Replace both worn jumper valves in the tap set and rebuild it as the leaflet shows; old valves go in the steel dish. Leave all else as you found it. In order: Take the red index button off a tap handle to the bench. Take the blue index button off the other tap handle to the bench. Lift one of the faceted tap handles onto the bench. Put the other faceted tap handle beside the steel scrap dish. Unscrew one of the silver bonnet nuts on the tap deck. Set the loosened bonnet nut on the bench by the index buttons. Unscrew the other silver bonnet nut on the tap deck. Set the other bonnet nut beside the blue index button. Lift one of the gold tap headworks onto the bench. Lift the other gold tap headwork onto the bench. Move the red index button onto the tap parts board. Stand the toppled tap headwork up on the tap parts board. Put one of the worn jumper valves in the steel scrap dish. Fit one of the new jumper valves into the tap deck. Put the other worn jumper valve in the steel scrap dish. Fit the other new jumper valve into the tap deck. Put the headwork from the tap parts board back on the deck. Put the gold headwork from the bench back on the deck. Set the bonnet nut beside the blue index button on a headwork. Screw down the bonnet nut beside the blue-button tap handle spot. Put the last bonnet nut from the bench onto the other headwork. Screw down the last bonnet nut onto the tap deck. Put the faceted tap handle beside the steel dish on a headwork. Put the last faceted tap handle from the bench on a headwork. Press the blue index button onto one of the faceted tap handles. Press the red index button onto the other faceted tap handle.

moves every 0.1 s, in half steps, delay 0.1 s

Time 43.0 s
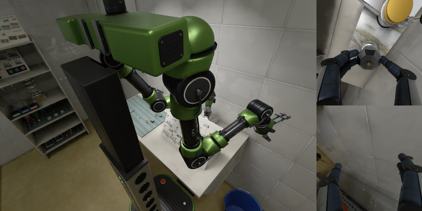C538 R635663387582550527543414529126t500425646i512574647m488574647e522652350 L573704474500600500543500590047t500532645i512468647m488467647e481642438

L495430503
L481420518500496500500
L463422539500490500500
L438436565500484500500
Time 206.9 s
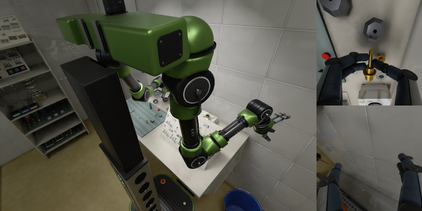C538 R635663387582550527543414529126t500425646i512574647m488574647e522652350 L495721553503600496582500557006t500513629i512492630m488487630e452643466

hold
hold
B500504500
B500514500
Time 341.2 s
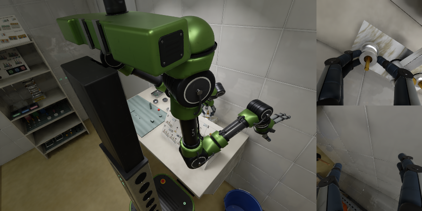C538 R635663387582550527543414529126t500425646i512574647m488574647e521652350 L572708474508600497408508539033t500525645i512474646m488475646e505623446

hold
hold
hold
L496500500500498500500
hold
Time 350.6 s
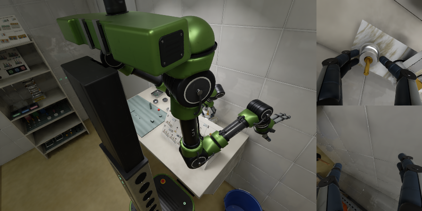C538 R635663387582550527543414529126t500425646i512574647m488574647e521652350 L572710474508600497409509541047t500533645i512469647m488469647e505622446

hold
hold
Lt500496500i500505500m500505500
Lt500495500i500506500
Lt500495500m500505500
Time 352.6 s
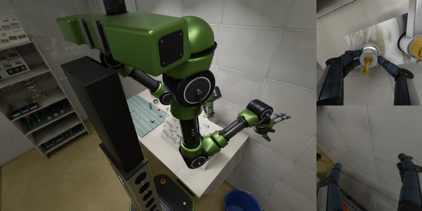C538 R635663387582550527543414529126t500425646i512574647m488574647e521652350 L573710474501600490478510597033t500526645i512475647m488475646e494634442

L500498500501654497500
L500498500501636497500
L498498501502612496500
L498496501500574496500
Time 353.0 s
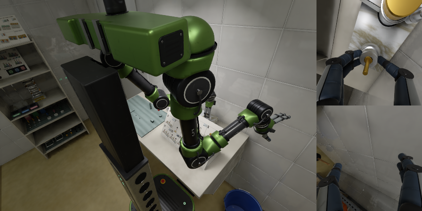C538 R635663387582550527543414529126t500425646i512574647m488574647e521652350 L573710474494599491548511587033t500526645i512476647m488476646e484640440

hold
hold
L498498501499506498500
hold
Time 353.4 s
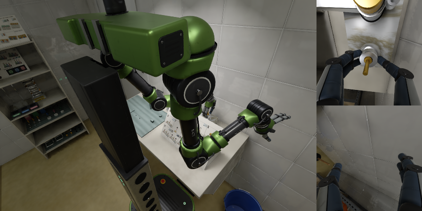C538 R635663387582550527543414529126t500425646i512574647m488574647e522652350 L573710474493600495579509561033t500526645i512476647m488475646e481642441

hold
L497496502500494500500t500488497i500510497m500509498
L497496502500484500500t500496499i500504499m500503499
L497496502500466500500t500501500i500499500m500499500
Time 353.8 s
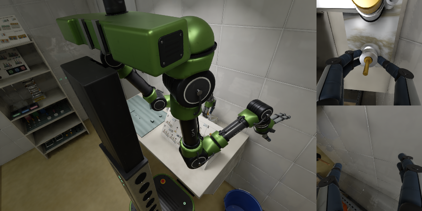C538 R635663387582550527543414529126t500425646i512574647m488574647e522652350 L573710474493600495579509560033t500526645i512476647m488475646e481642441

L497496502498444501500t500502500i500498500m500498500
L496498500498412501500t500504500i500497500m500497500
L496498500500386500500t500504500i500496500m500497500
L496498500500366500500t500505500i500495500m500496500
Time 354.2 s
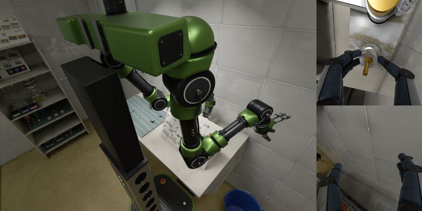C538 R635663387582550527543414529126t500425646i512574647m488574647e522652350 L573710474494600492562510578038t500528645i512473647m488472647e483641441

L496498500503354501500m500497500
L497496502503348501500
L497496502503346501500
L495496503504346502500t500500501
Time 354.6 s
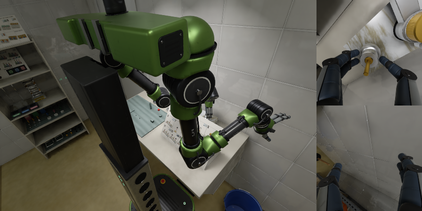C538 R635663387582550527543414529126t500425646i512574647m488574647e522652350 L572710474501599490493510599046t500533645i512469647m488469647e491636441

L494496501502350503500
L493496500502368503500
L493496500502392503500
L493496500501428502500
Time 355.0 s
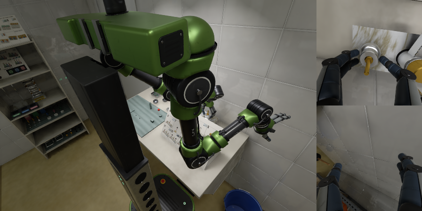C538 R635663387582550527543414529126t500425646i512574647m488574647e521652350 L573710474507600494424510565047t500533646i512469647m488469647e502626445

hold
hold
hold
hold
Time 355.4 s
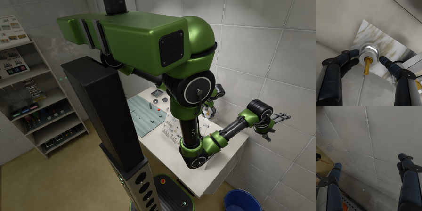C538 R635663387582550527543414529126t500425646i512574647m488574647e521652350 L572710474508600497408508539047t500533646i512469647m488469647e506621447

hold
Lt500495500i500505500m500504500
Li500506500m500505500
Lt500494500
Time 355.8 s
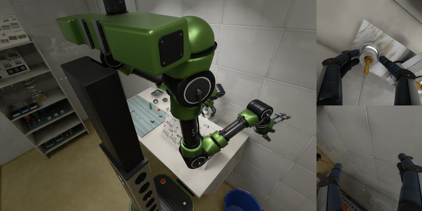C538 R635663387582550527543414529126t500425646i512574647m488574647e521652350 L572710474508600497408508538043t500531646i512470647m488470647e506621447

Lt500494500i500506500m500505500
Lt500494500i500501500m500505500
Lt500499499m500501500
Lt500493498i500506498m500504499
Lt500487496i500512497m500509498
L497498499500504500500i500511497
L497498499500522500500t500488496i500511497
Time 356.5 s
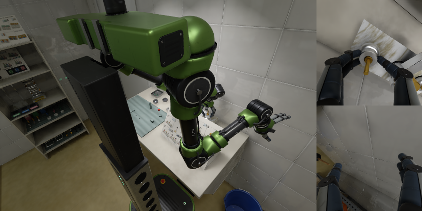C538 R635663387582550527543414529126t500425646i512574647m488574647e521652350 L572710474508600497408509538034t500526646i512474647m488474647e506621447

L497498499499550498500t500487496i500511497m500509497
L498498501499586498500
L498500501499616498500t500486495i500512497m500510497
L500498500502638499500t500484495i500513496m500511497
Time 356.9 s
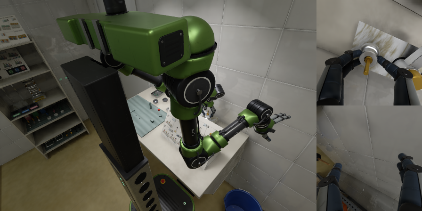C538 R635663387582550527543414529126t500425646i512574647m488574647e521652350 L572710474507600494418509556033t500525645i512475647m488475646e504624446

L500498500502650499500t500483494i500514496m500512497
L500498500502654499500
L500498500502656499500
L499498498501658497500
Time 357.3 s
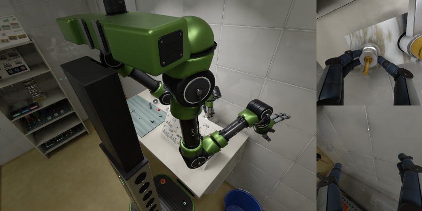C538 R635663387582550527543414529126t500425646i512574647m488574647e521652350 L573710474502599490478510597033t500525645i512475647m488475646e494634442

L499498498502656496500
L499498498502638496500
L497498499502612496500
L497498499502574496500
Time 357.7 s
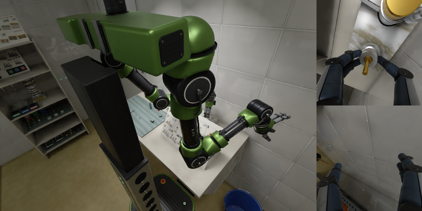C538 R635663387582550527543414529126t500425646i512574647m488574647e521652350 L573710474494599492556510582033t500525645i512475647m488475646e484640440

hold
hold
hold
hold
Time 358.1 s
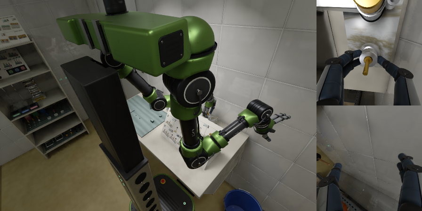C538 R635663387582550527543414529126t500425646i512574647m488574647e521652350 L573710474493600495579509561033t500525645i512475647m488475646e481642441

hold
L497498502499494498500t500488496i500510497m500509497
L497496502500486500500t500496499i500504499m500503499
L497496502500468500500t500501500i500499500m500499500
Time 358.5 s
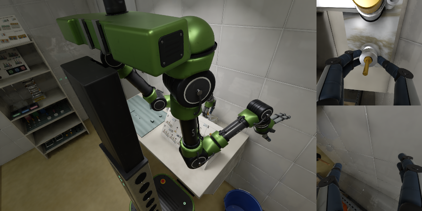C538 R635663387582550527543414529126t500425646i512574647m488574647e522652350 L573710474493600495579509561033t500525645i512475647m488475646e481642441

L497496502500446500500t500502500i500498500m500498500
L496498500498414501500t500503500i500497500m500497500
L496498500498386501500t500504500i500495500m500496500
L496498500500366500500t500505500i500495500m500496500
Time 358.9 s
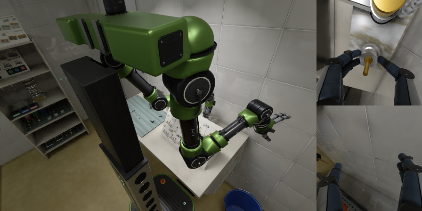C538 R635663387582550527543414529126t500425646i512574647m488574647e522652350 L573710474495600492556510582039t500528645i512473647m488472646e482641440

L494498501503354501500t500505500
L497498502503348501500t500502500
L497496502503346501500
L496496500501346502500
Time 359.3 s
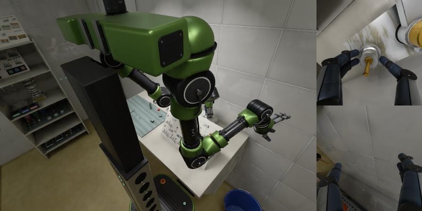C538 R635663387582550527543414529126t500425646i512574647m488574647e522652350 L572710474502599490483510598047t500533645i512468647m488469647e491636441

L494496501502350503500
L494496501502368503500
L494496501502392503500
L493496500501428502500
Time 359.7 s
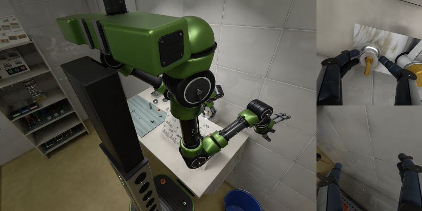C538 R635663387582550527543414529126t500425646i512574647m488574647e521652350 L573711474508600494420510559047t500532645i512468647m488469647e502626445

hold
hold
hold
hold
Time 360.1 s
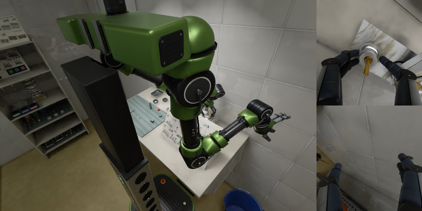C538 R635663387582550527543414529126t500425646i512574647m488574647e521652350 L572710474508600497408509538047t500532645i512468647m488469647e506622447

hold
Lt500496500i500504500m500504500
Li500505500m500505500
Lt500496500i500505500
Lt500496500i500505500m500505500
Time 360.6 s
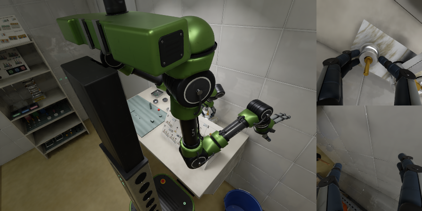C538 R635663387582550527543414529126t500425646i512574647m488574647e521652350 L572710474508600497408509538040t500529645i512471647m488472646e506621447

Lt500496500i500505500m500505500
Lt500496500i500505500m500501500
Lt500498499i500503499m500502499
Lt500492498i500507498m500507498
Lt500487496i500511497m500512497
Lt500490497i500509497m500509498
L496496500500504500500t500489497i500510497m500509498
L497496499500522500500
L498498501500550500500
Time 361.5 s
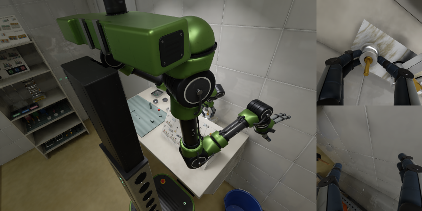C538 R635663387582550527543414529126t500425646i512574647m488574647e521652350 L572710474508600497408509538034t500526645i512475647m488475646e506621447

L498498501499586498500
L499498503499616498500
L499498503499636498500
L501498502502648499500t500488496i500510497m500510497
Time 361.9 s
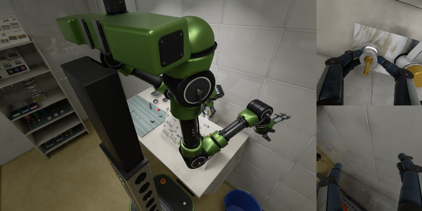C538 R635663387582550527543414529126t500425646i512574647m488574647e521652350 L572710474507600493428510568033t500526645i512475647m488475646e502627444

L500498500502654499500t500490497i500509498m500509498
L500498500503658498500t500489497i500510498
L500498500502658499500t500487496i500511497m500510497
L500498500502654496500t500485496i500512497m500511497
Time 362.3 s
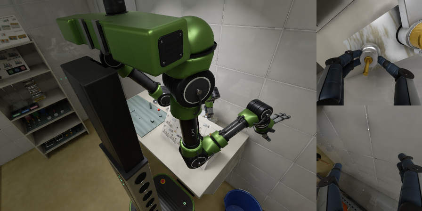C538 R635663387582550527543414529126t500425646i512574647m488574647e522652350 L573711474500599490499510599033t500526645i512475647m488476646e491636441

L500498500502636496500t500484495i500512496m500512496
L498498501502612496500m500512497
L498496501501574497500
L498496501501540497500t500487497i500511497m500510498
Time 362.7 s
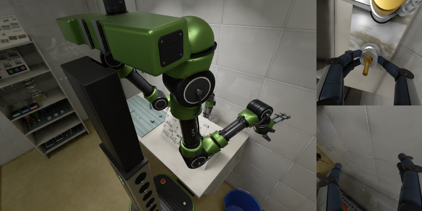C538 R635663387582550527543414529126t500425646i512574647m488574647e522652350 L573711474493600493568510573033t500526644i512476647m488476646e482641441

Lt500486496i500512496m500511497
Lt500485495i500513496m500513496
hold
hold
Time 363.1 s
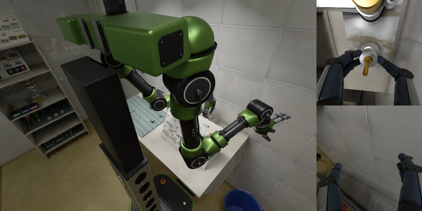C538 R635663387582550527543414529126t500425646i512574647m488574647e522652350 L573711474493600494579509560033t500525645i512475647m488475646e481642441

L497496502500494500500t500489497i500510497m500510497
L497496502500486500500t500496499i500503499m500503499
L497496502500468500500t500501500i500499500m500499500
L497496502500446500500t500502500i500498500m500498500
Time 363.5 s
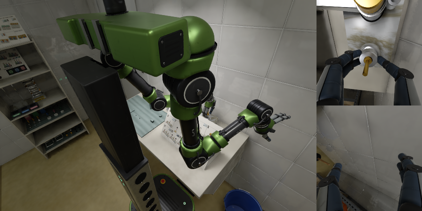C538 R635663387582550527543414529126t500425646i512574647m488574647e522652350 L573711474494600494578509562033t500525645i512475647m488475646e481642441

L496498500498414501500t500504500i500497500m500497500
L496498500498386501500t500504500i500496500m500497500
L496498500501366502500t500506501i500495500m500496500
L496498500501354502500i500497500
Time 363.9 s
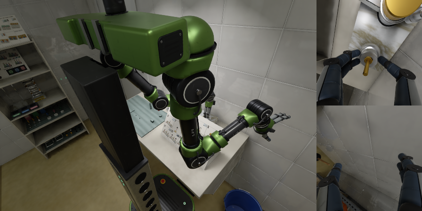C538 R635663387582550527543414529126t500425646i512574647m488574647e522652350 L573710474496599490541510590042t500530645i512471647m488471647e484640440

L497498502503348501500t500502501
L496496500503346501500
L494496501502346503500
L494496501502350503500
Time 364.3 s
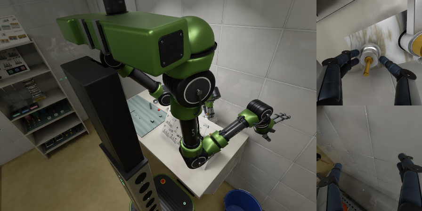C538 R635663387582550527543414529126t500425646i512574647m488574647e522652350 L573711474504599490464511593047t500533646i512469647m488469647e494634442

L494496501502368503500
L494496501502392503500
L493496500499428503500
hold
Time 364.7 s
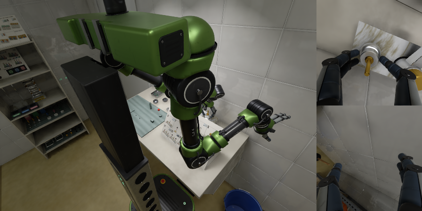C538 R635663387582550527543414529126t500425646i512574647m488574647e521652350 L573711474508600496413509548047t500532646i512469647m488469647e504624446

hold
L496496500500494500500
hold
hold
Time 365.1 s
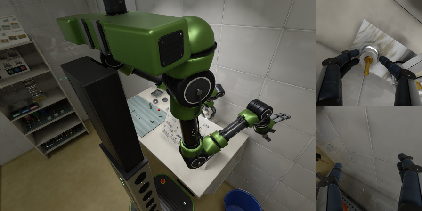C538 R635663387582550527543414529126t500425646i512574647m488574647e521652350 L572710474508600496408509538047t500532646i512469647m488469647e507621447

hold
Lt500495500i500505500m500504500
Lm500505500
Lt500494500i500506500m500505500
Lt500494500i500506500m500505500
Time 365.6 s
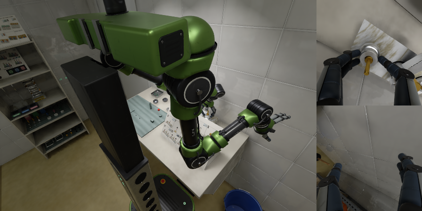C538 R635663387582550527543414529126t500425646i512574647m488574647e521652350 L572710474508600496408509538039t500529646i512473647m488472647e507621447

Lt500499500i500506500m500505500
Li500501500m500505500
Lt500495498i500504498m500502499
Lt500487496i500508497m500506498
Lt500483495i500512497m500509497
Lt500487497i500510498m500508498
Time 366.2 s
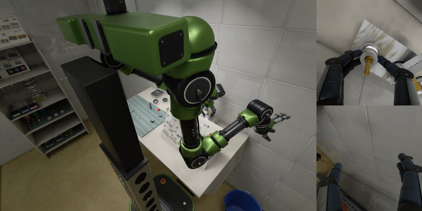C538 R635663387582550527543414529126t500425646i512574647m488574647e521652350 L572710474508600496408509538035t500527645i512475647m488475647e507621447

L496498500500504500500t500487497
L497498499500524500500i500511497m500509497
L496500500500550500500t500487496m500509498
L498500501499586498500
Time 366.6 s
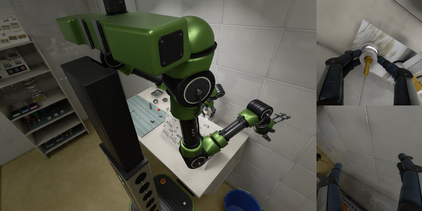C538 R635663387582550527543414529126t500425646i512574647m488574647e521652350 L572710474508600496410509543033t500526645i512475647m488475646e506621447

L498500501501616497500
L498500501502638499500
L498500501502650499500t500485495i500513496m500511497
L498500501502656499500t500483495i500514496m500512497
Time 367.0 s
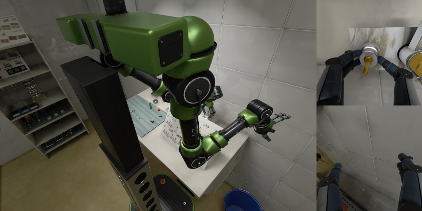C538 R635663387582550527543414529126t500425646i512574647m488574647e521652350 L573711474505599491450510586033t500525645i512475647m488475647e499629443

L498500501502658499500
L497500499503658498500
L499500498503656498500t500484495m500512496
L497500499502638496500
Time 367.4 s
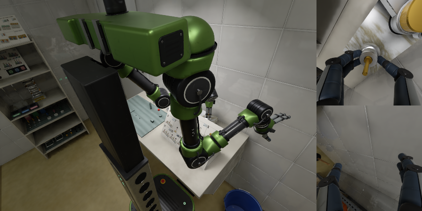C538 R635663387582550527543414529126t500425646i512574647m488574647e522652350 L573711474497599490530510595033t500525645i512475647m488475647e488638441

L497500499502612496500
L498500501502574496500
L497500502501540497500
hold
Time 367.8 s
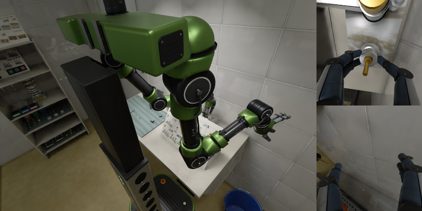C538 R635663387582550527543414529126t500425646i512574647m488574647e521652350 L573711474493600495577509563033t500525645i512475647m488475646e482641441

L497500502
hold
hold
L497498502500494500500t500488496i500510497m500509497
L497498502500486500500t500496499i500504499m500503499
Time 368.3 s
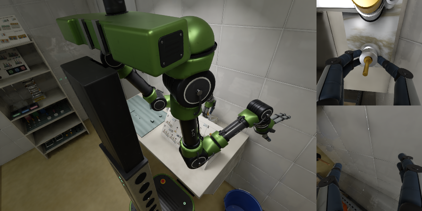C538 R635663387582550527543414529126t500425646i512574647m488574647e522652350 L573711474493600495580509560033t500525645i512475647m488475646e481642441

L495498503500468500500t500501500i500499500m500499500
L495498503500446500500t500502500i500498500m500498500
L494498501498414501500t500504500i500497500m500497500
L496498500500386500500t500504500i500496500m500497500
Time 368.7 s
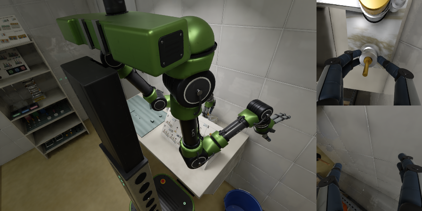C538 R635663387582550527543414529126t500425646i512574647m488574647e522652350 L573711474494600494571509570036t500527645i512474647m488473646e482641441

L496498500500364500500t500505500i500495500m500496500
L496498500502354499500m500497500
L497498502502348499500i500498500
R497498499 L497496502503348501500
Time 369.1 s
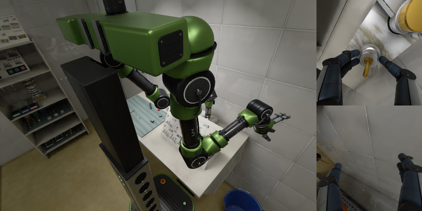C538 R635663387582550527543414529126t500425646i512574647m488574647e522652350 L572711474499599490514510598045t500532645i512469647m488469646e488638441

L496496500501346502500
L496496500501350502500
L494496501502366503500
L494496501502392503500
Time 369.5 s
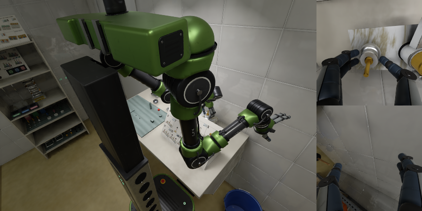C538 R635663387582550527543414529126t500425646i512574647m488574647e521652350 L573711474507599492438510578047t500533645i512469647m488469646e499629443

L493496500499428503500
L493496500
hold
L496496500500494500500
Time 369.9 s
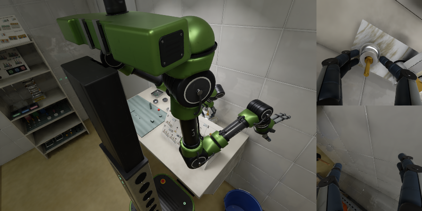C538 R635663387582550527543414529126t500425646i512574647m488574647e521652350 L572711474508600496409509541047t500533645i512469647m488469646e506622447

hold
hold
hold
L496498500t500496500i500504500m500504500
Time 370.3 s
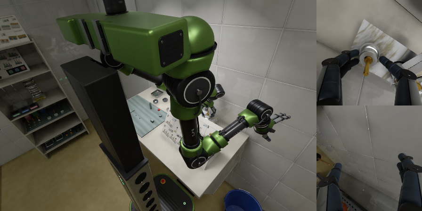C538 R635663387582550527543414529126t500425646i512574647m488574647e521652350 L572711474508600497408509538047t500533645i512469647m488469646e506621447

Li500505500m500505500
Lt500496500i500505500
Lt500496500i500505500m500505500
Lt500496500i500505500m500505500
Lt500496500i500501500m500499500
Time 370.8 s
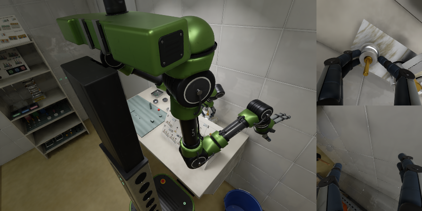C538 R635663387582550527543414529126t500425646i512574647m488574647e521652350 L572711474508600497408509538038t500528645i512473647m488473646e506621447

Lt500499500i500502499m500501500
Lt500494498i500506498m500505498
Lt500488496i500512497m500511497
Lt500485495i500514496m500514496
L497498499500504500500i500514496
L497498499500524500500t500486496i500514496
L497498499500550500500
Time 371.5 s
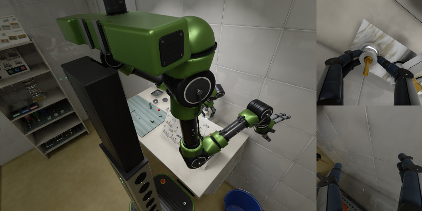C538 R635663387582550527543414529126t500425646i512574647m488574647e521652350 L572711474508600496408509538033t500525645i512475646m488475646e506621447

L498500501500586500500
L498500501500616500500
L498500501500638500500
L498500501502648499500
